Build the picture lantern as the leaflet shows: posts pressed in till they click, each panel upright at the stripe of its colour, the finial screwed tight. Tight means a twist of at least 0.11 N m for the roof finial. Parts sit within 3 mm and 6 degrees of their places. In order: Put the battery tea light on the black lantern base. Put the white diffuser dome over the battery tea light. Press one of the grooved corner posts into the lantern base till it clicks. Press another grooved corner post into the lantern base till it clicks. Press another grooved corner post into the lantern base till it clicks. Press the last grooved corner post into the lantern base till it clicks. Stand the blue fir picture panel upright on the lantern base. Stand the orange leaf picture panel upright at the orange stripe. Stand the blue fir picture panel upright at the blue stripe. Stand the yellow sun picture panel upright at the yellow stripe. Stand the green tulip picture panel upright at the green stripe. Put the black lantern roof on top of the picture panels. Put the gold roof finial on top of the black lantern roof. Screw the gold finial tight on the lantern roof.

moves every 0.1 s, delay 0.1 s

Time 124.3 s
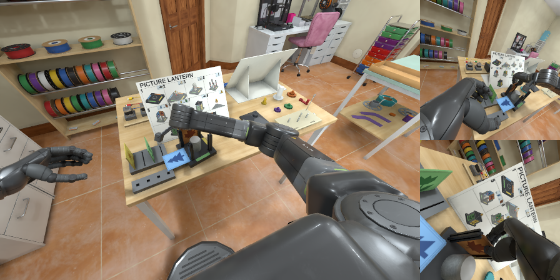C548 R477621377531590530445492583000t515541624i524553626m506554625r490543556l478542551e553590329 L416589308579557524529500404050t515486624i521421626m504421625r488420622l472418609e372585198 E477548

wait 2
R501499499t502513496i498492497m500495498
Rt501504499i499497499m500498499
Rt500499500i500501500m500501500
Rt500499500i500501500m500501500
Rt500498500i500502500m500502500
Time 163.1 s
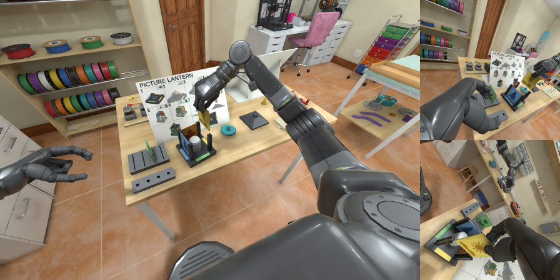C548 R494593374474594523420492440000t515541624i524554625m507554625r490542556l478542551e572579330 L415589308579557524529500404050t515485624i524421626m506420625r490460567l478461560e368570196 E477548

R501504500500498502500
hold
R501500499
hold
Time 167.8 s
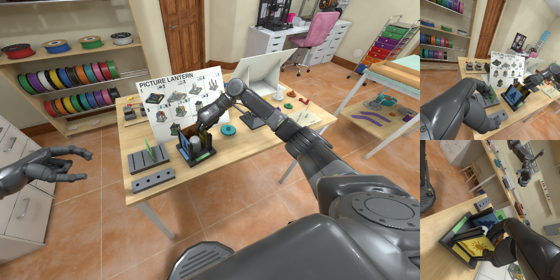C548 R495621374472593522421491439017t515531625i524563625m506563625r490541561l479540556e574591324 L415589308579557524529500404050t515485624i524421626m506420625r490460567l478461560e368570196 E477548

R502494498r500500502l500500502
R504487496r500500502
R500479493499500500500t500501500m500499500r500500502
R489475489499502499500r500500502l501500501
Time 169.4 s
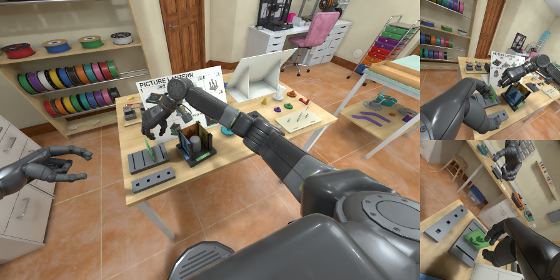C548 R443614357484597516411492455015t515532625i524562625m506562625r490540566l478539559e536587329 L416589307579557524529500404050t515485624i524421626m506420625r490460567l478461560e368570196 E477548

R482503494
R494502497
hold
hold
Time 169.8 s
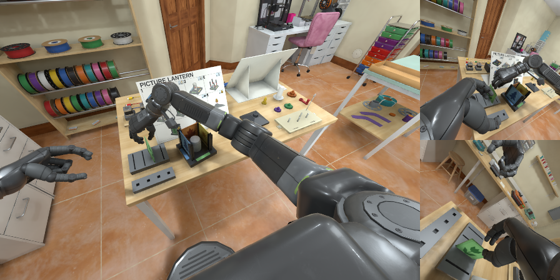C548 R436615355485598516410493457015t515532625i524562625m506562625r490540566l478539559e532586328 L416589308579557524529500404050t515485624i524421626m506420625r490460567l478461560e368570196 E477548

hold
R499505500
R497512501
R496519501
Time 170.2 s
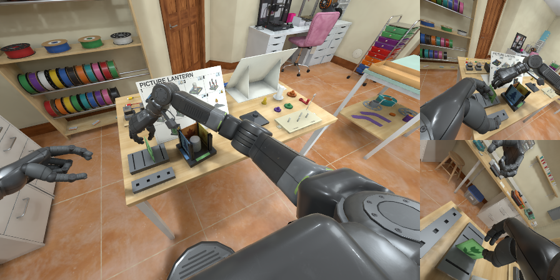C548 R436617355485598516410493457015t515532625i524562625m506562625r490540566l478539559e531587328 L416589308579557524529500404050t515485624i524421626m506420625r490460567l478461560e368570196 E477548

R497519502
R498517502
R499514502t500503500i500498500m500497500
R500509501t500506500i500496500m500495500
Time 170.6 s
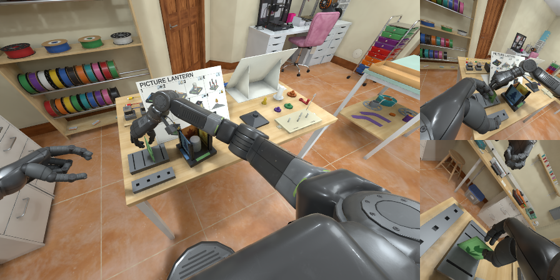C548 R434624356485598515410493457015t515532625i524562625m506562625r490540566l478539559e529589326 L416589308579557524529500404050t515485624i524421626m506420625r490460567l478461560e368570196 E477548

R501504500i500496500m500495500
R501500500t500505500i500496500m500495500
Rt500505500i500496500m500495500
Rt500505500i500495500m500495500
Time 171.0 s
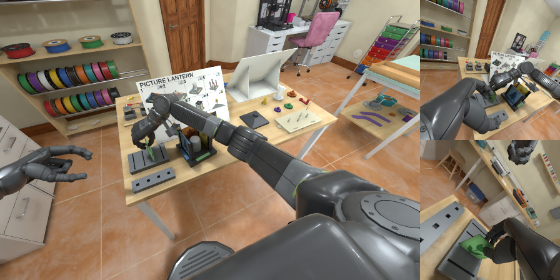C548 R434626357485598516410493457003t516538625i524557625m506556625r490540566l478539559e529590326 L416589308579557524529500404050t515485624i524421626m506420625r490460567l478461560e368570196 E477548

Rt500501500i500495500m500500499
Ri500495500m500500499
Rt500509497i499498499m500496498
Rt501516494i498496497m500492497r500500497l501500498
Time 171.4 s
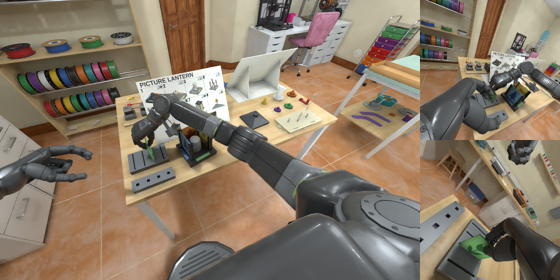C548 R434626357485598516410493457001t515538625i524553626m506555625r490540566l478539559e529590326 L416589308579557524529500404050t515485624i524421626m506420625r490460567l478461560e368570196 E477548

Rt502521492i498494496m499491496
Ri498492497m499491496r500500497l501500497
R501494499t502518493r500500497
R501485499r500500497l501500498
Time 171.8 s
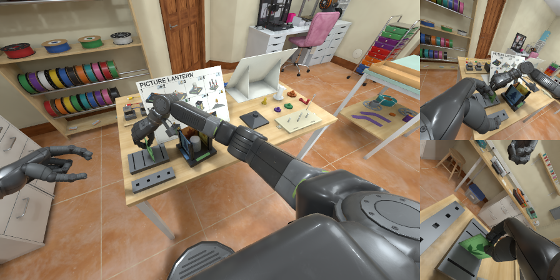C548 R434626357485598516410493457000t515541624i523554625m506554625r490540563l479539557e529590326 L416589308579557524529500404050t515485624i524421626m506420625r490460567l478461560e368570196 E477548

R504475499500502500500m499490495r500500497l500500498
R508468500500506500500
R515465500500512500500r500501497l500500498
R522463500500518500500
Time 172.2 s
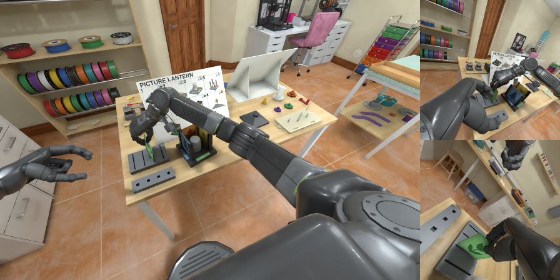C548 R436617357486598517408493462000t515541625i523554626m506553625r490540560l479540554e533587328 L416589307579557524529500404050t515485624i524421626m506420625r490460567l478461560e368570196 E477548

R527465499499521500500l500501498
R528464499499523500500e529491508
R528464500500523500500r499501499
R528464500500524500500
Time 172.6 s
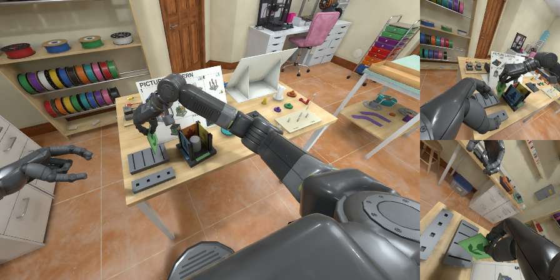C548 R445603357491598520401493489000t515541625i523554626m506553625r490541558l479540552e544584331 L416589307579557524529500404050t515485624i524421626m506420625r490460567l478461560e368570196 E477548

R528467500500523500500l500501499
R529469500500523500500r500501499
R531473500500523500500
R533478500499524500500
